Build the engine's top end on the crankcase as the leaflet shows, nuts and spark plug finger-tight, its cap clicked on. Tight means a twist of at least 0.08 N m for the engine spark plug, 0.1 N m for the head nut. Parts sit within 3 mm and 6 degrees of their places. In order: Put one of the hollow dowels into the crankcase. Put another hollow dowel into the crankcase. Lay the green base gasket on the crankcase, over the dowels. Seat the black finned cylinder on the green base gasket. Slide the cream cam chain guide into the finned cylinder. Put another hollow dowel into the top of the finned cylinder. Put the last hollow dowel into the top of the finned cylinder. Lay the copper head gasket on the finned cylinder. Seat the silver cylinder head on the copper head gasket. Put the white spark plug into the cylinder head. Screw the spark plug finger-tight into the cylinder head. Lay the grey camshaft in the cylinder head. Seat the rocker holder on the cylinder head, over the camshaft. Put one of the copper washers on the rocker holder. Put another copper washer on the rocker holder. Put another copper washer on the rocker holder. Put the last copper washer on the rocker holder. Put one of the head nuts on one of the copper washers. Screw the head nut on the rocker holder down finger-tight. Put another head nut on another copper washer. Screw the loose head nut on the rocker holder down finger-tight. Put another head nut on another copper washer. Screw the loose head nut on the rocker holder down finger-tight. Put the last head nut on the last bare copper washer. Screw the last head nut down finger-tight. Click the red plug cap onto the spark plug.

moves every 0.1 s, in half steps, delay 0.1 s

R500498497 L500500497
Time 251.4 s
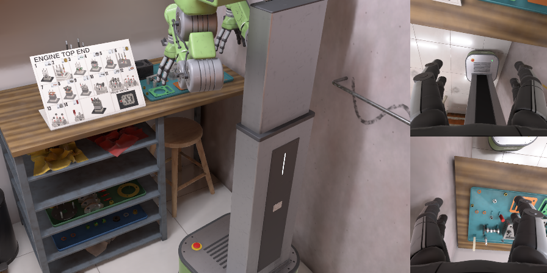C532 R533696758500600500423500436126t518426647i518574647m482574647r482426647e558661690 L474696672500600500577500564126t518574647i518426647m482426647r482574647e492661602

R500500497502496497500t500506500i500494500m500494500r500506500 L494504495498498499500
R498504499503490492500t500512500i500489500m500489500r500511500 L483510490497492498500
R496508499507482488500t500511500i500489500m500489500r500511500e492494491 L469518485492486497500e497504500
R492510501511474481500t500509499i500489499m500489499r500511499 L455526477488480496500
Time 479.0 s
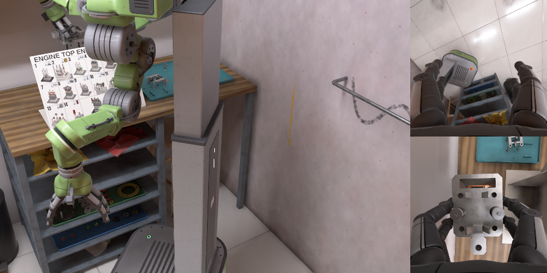C532 R352676735534591525559500419075t518453646i518544646m482544646r482453647e396628679 L419712480500600500401500486126t518574647i518426647m482426647r482574647e441665551

R519496509
R513498502
R508498500503500501500
R506500498
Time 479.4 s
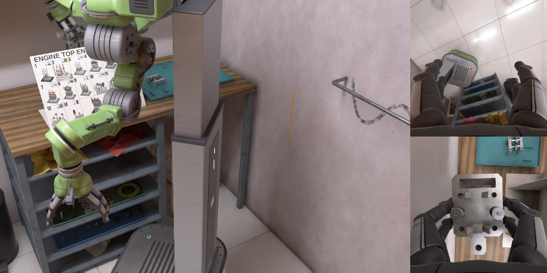C532 R355677737534591525559500419075t518453646i518544646m482544646r482453647e399630680 L419712480500600500401500487126t518574647i518426647m482426647r482574647e441665551

R505502496
R503500495
R503502495
R501504496500500500500
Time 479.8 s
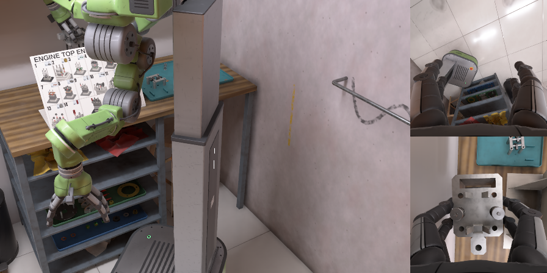C532 R355679737534591526558501419075t518453646i518544646m482544646r482453647e399632680 L419712480500600500401500487126t518574647i518426647m482426647r482574647e441665551

R501504496
hold
hold
hold
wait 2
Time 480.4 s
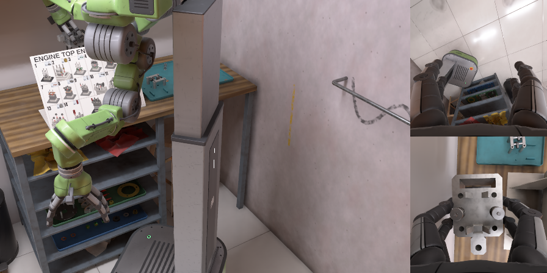C532 R355681737534591525558501419075t518453646i518544646m482544646r482453647e399633680 L419712480500600500401500487126t518574647i518426647m482426647r482574647e441665551

R503492497
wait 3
R503504495
R503520495
R503538495
R501546497
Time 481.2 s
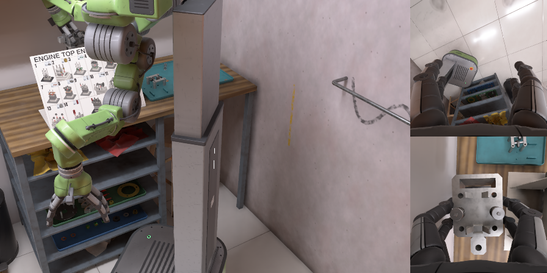C532 R355684737534591525558501419075t518453646i518544646m482544646r482453647e400635680 L419712480500600500401500487126t518574647i518426647m482426647r482574647e441665551

R501550498
R501546498
R503538495
R503526495
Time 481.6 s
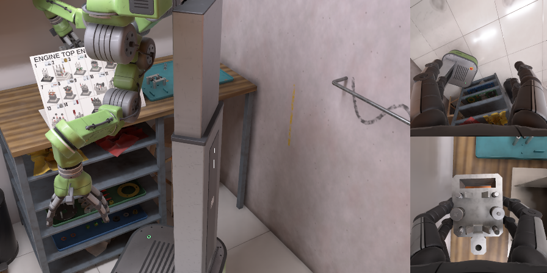C532 R355696738534591525558500419075t518453646i518544646m482544646r482453647e400640680 L419712480500600500401500487126t518574647i518426647m482426647r482574647e441665551

R501512496
R501502498
R501494496
R500494494
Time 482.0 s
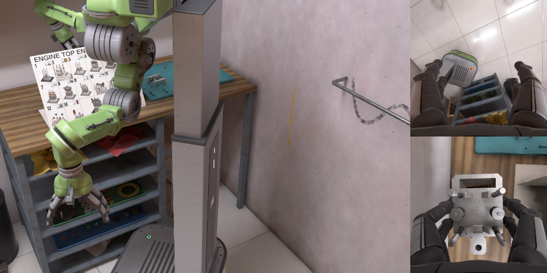C532 R355701738534591525558501419075t518453646i518544646m482544646r482453647e400643680 L419712480500600500401500487126t518574647i518426647m482426647r482574647e441665551

R502496493
hold
R505494496
R506494498
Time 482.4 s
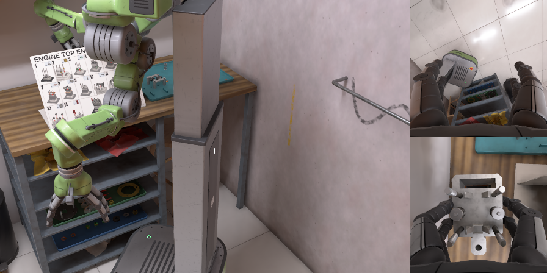C532 R355701737534591525558501419075t518453646i518544646m482544646r482453647e400643680 L419712480500600500401500487126t518574647i518426647m482426647r482574647e441665551

R504494499
R502494499
R501496498
R501498496
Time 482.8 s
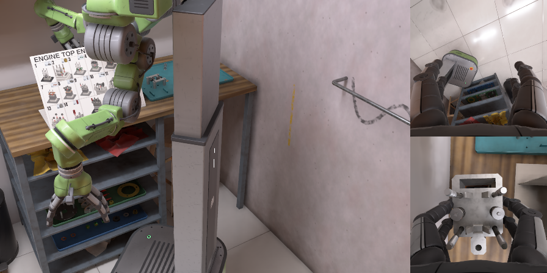C532 R355702738534591525558501419075t518453646i518544646m482544646r482453647e400643680 L419712480500600500401500487126t518574647i518426647m482426647r482574647e441665551

R503500495
R501498496
hold
hold
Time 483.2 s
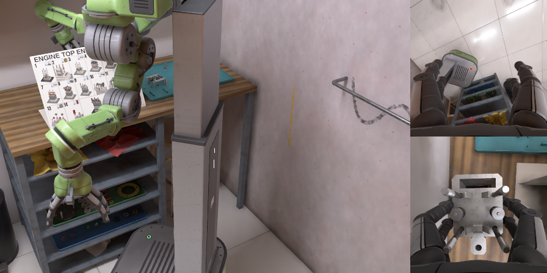C532 R355703737534591525558501419075t518453646i518544646m482544646r482453647e400644680 L419712480500600500401500487126t518574647i518426647m482426647r482574647e441665551

hold
R503500497t500517499i500475496m500475497r500526497
Rt500499500i500500501m500499500r500500501
Ri500501500m500501500r500499500
Rt500499500i500501500m500502500r500499500
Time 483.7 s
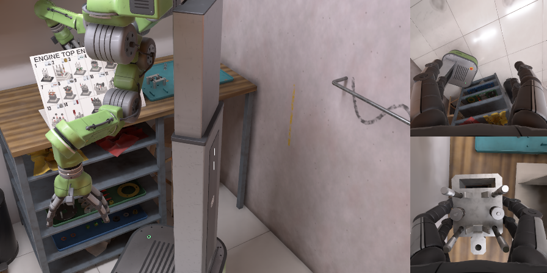C532 R355703737534591525559501419078t518451646i518545647m482545647r482451647e400643680 L419712479500600500401500486126t518574647i518426647m482426647r482574647e441665551

Rt500499500i500502500m500502500r500499500
Rt500498500i500502500m500502500r500499500
Rt500493500i500510500m500509500r500493500
Rt500494500i500508500m500508500
Rt500497500r500496500
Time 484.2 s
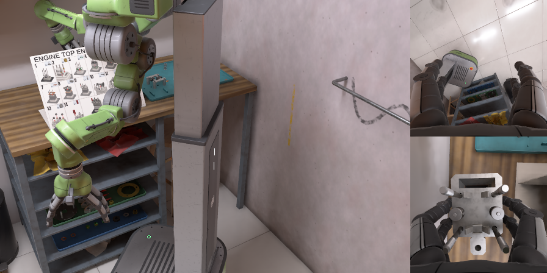C532 R355704737534591525558501419085t518448646i518549647m482549647r482448647e400644680 L419712479500600500401500487126t518574647i518426647m482426647r482574647e441665551

hold
Rr500501500
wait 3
R504494499
R504486501
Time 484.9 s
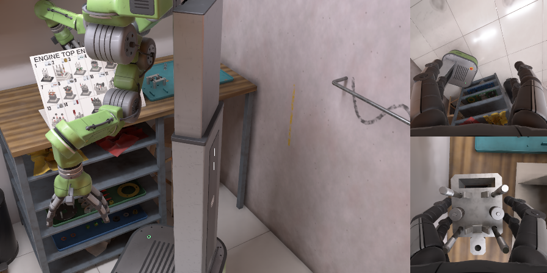C532 R355703737534591525558501419094t518445646i518555647m482555646r482445647e400644680 L419712479500600500401500487126t518574647i518426647m482426647r482574647e441665551

R509476503
R512468505
R518460509
R523452514e511492507
